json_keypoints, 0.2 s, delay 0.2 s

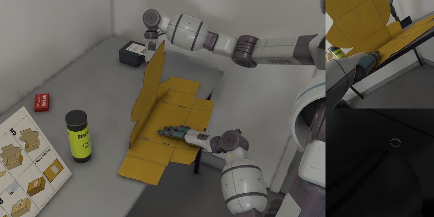R 798 -236 879, -1 3 -100, -41 91 4, 119, tips -2 -32 139, 34 176 121, 6 190 126. L 512 -7 743, 37 -1 -93, -93 -2 -37, 34, tips 66 -129 91, 37 -177 120, 7 -190 125. Base. Camera 172 929 1810, 33 -68 -65, -88 -47 4
{"right": {"points": [799.8, -240.5, 999.4, 826.8, -299.7, 876.9, 769.6, -173.1, 881.9], "thumb": [-1.9, -32.2, 139.2], "index": [34.4, 176.0, 121.3], "middle": [6.4, 190.0, 125.7]}, "left": {"points": [468.5, -5.5, 854.6, 487.4, -7.3, 733.1, 537.5, -6.1, 752.8], "thumb": [66.4, -129.5, 91.4], "index": [37.4, -177.2, 119.6], "middle": [6.6, -190.1, 125.2]}, "base": [0.0, 0.0, 0.000]}

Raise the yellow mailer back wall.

{"right": {"points": [791.7, -242.3, 1016.8, 818.0, -300.7, 893.8, 760.8, -174.2, 900.1], "thumb": [-1.7, -34.8, 137.5], "index": [37.7, 176.8, 120.0], "middle": [6.7, 189.4, 126.1]}, "left": {"points": [479.0, -3.3, 845.6, 494.5, -5.4, 725.0, 531.9, -4.1, 736.2], "thumb": [66.6, -129.4, 91.3], "index": [37.5, -174.6, 122.2], "middle": [2.6, -173.1, 141.2]}, "base": [0.1, 0.0, 0.000]}
